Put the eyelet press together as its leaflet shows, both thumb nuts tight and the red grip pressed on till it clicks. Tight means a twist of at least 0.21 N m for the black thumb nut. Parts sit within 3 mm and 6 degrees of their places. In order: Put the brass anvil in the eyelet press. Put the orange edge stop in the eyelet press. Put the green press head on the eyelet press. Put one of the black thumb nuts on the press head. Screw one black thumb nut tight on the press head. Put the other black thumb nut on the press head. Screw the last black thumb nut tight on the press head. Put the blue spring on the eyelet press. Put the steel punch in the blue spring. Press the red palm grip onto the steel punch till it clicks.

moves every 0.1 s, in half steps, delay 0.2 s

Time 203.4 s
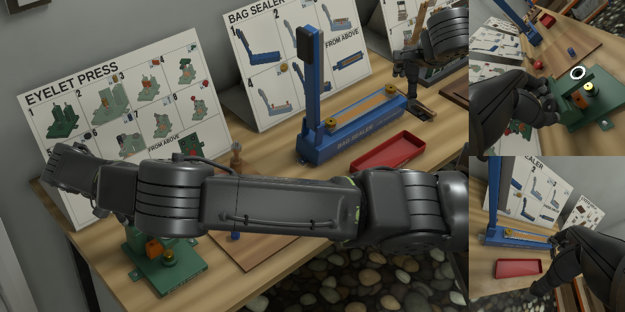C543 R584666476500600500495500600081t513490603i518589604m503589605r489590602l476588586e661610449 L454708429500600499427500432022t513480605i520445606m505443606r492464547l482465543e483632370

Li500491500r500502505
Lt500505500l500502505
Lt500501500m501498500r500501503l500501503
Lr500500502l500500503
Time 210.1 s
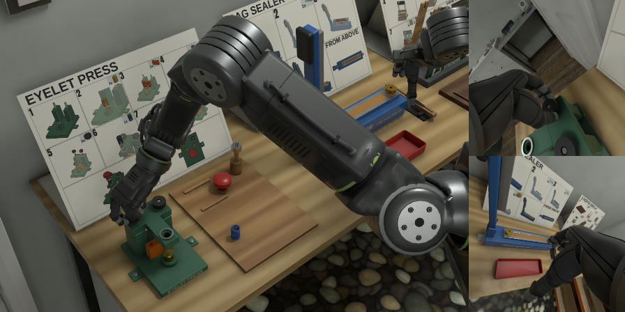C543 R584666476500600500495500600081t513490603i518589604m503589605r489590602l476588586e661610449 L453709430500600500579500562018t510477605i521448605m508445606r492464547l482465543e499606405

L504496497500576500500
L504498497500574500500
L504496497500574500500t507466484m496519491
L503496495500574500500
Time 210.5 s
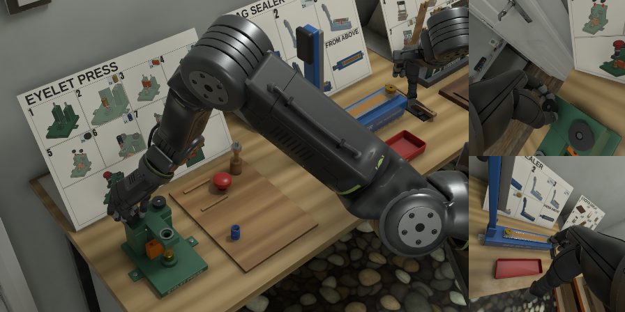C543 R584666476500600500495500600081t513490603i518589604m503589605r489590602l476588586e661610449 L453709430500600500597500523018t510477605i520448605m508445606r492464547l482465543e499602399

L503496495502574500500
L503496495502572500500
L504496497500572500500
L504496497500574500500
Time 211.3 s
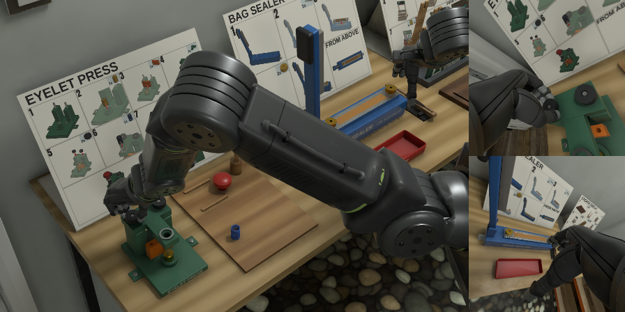C543 R584666476500600500495500600081t513490603i518589604m503589605r489590602l476588586e661610449 L454709430500600500581500441017t515477605i519447605m505446606r492464547l482465543e494603378

L504498497500560500500
L504498497500546500500
L502498498500528500500t499470487i499513495m500515493
L502498498502514500500t498476491i499510497m501512495
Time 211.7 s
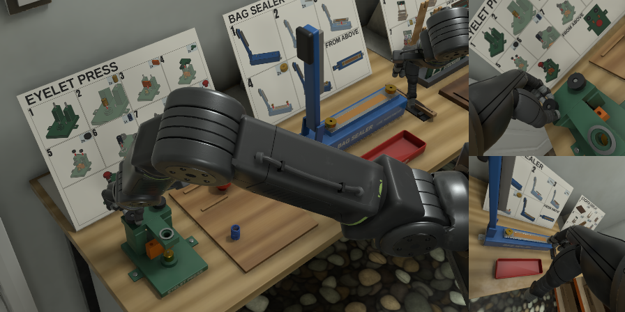C543 R584666476500600500495500600081t513490603i518589604m503589605r489590602l476588586e662610449 L454709430500600499550500413017t515477605i519447605m504446606r492464547l482465543e492608369

hold
hold
hold
hold
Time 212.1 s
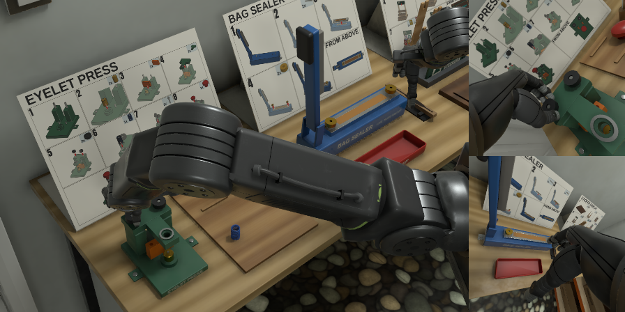C543 R584666476500600500495500600081t513490603i518589604m503589605r489590602l476588586e661610449 L454709430500600500539500408018t513477605i520447605m505445606r492464547l482465543e491610366

hold
L502496498500512500500
L502496498500524500500
L502498498500542500500
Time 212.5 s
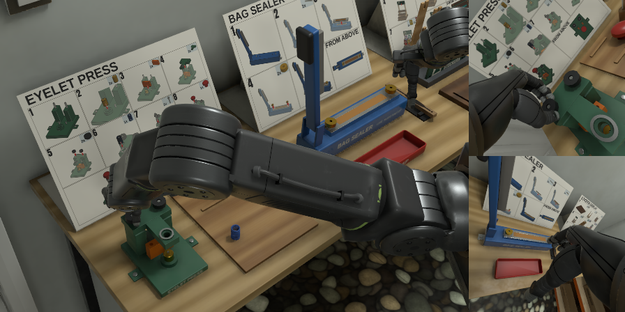C543 R584666476500600500495500600081t513490603i518589604m503589605r489590602l476588586e661610449 L454709430500600500539500408018t513477605i520447605m506445606r492464547l482465543e491610366

L502498498500556500500e487536482
L502498498500566500500t500473489i498511496m499515493
L502496498500568500500t501469487i498512495m499516492
L502496498500570502500t502467484i498514494m498518491
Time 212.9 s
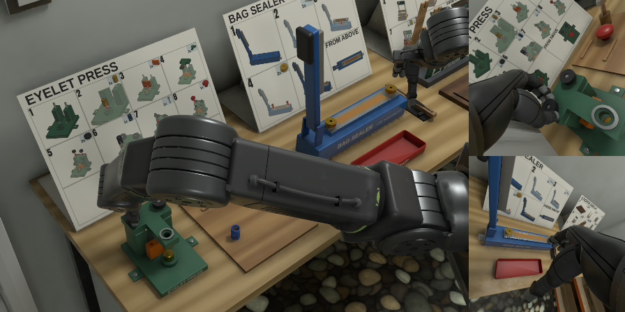C543 R584666476500600500495500600081t513490603i518589604m503589605r489590602l476588586e661610449 L454709430500600500519500402018t513477605i520447605m506445606r492464547l482465543e489613364

L500496498500570502500t502467485
L500496498500570500500i498513495
L500496498500570500500
L500496498500570500500
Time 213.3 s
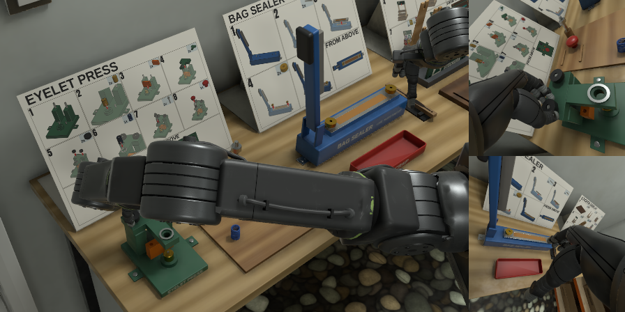C543 R584666476500600500495500600081t513490603i518589604m503589605r489590602l476588586e661610449 L454709429500600500479500402017t513477604i520447605m503446606r492464547l482465543e487620363

L500496500500568500500
L500496500500558500500
L500496500500546500500
L502496500500528500500t498468485i498515494m502516492
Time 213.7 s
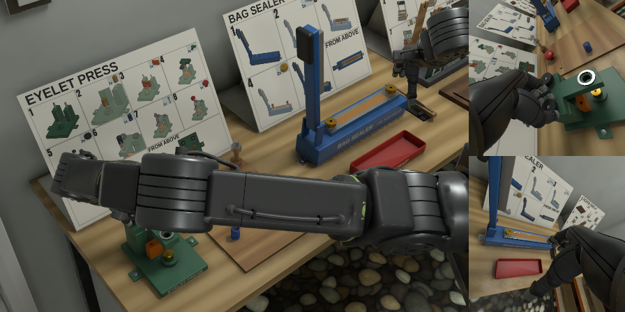C543 R584666476500600500495500600081t513490603i518589604m503589605r489590602l476588586e661610449 L454709429500600500442500418017t514477605i520447605m502446605r492464547l482465543e484628367

hold
hold
L502496498t496468485
hold
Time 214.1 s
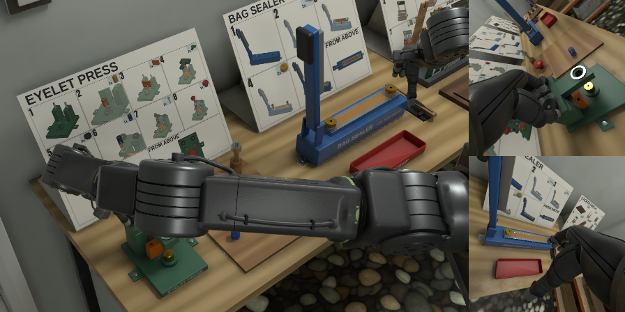C543 R584666476500600500495500600081t513490603i518589604m503589605r489590602l476588586e661610449 L454709429500600500427500432016t516476604i521447605m504446605r492464547l482465543e483632370

hold
hold
Lt496475490i497511496m500512495
Lt498491498i499504499m500504499
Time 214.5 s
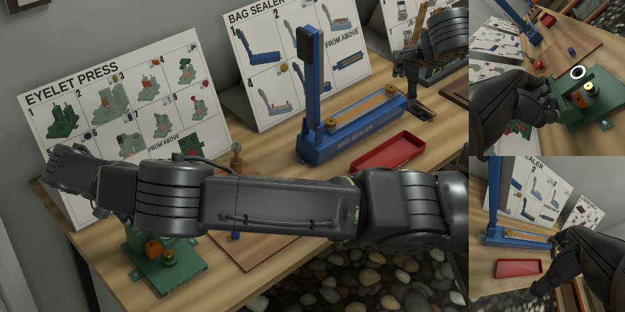C543 R584666476500600500495500600081t513490603i518589604m503589605r489590602l476588586e662610449 L454709429500600500427500432017t515476604i520447605m504446606r492464547l482465543e483632370

Lt500501500i500499500m500499500
Lt500501500i501499500
Lt500502500i500499500m500499500
Lt499502500i500498500m500498500
Lt499505500i500495500m500495500r500501501l500501501
Lt497509499i500490500m500490499
Lt497507499i499492500m501492499r500502505l500502504
